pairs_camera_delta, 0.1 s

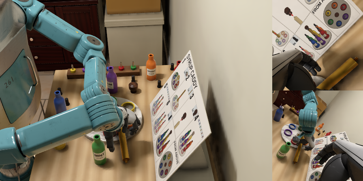R -56 133 1038, 4 77 64, 28 -62 73, 60, tips 15 9 124, 21 84 125, 4 84 125. L -47 147 1322, -11 65 75, -98 5 -19, 48, tips 15 -15 124, 21 -79 125, 4 -78 126. Base. Camera 1026, -4 -77 -64

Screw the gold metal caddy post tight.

R: grip=+1 thumb thumb_x=+0 thumb_y=+0 thumb_z=+0 index index_x=+0 index_y=-1 index_z=+0 middle middle_x=+0 middle_y=-1 middle_z=+0 | L: position x=-1 y=+7 z=+9 rotation rx=+0.5 ry=-0.2 rz=+0.1 grip=-5 thumb thumb_x=+0 thumb_y=-2 thumb_z=+0 index index_x=+0 index_y=+2 index_z=+0 middle middle_x=+0 middle_y=+2 middle_z=+0 | base forward=+0 left=+0 turn_left=+0.0
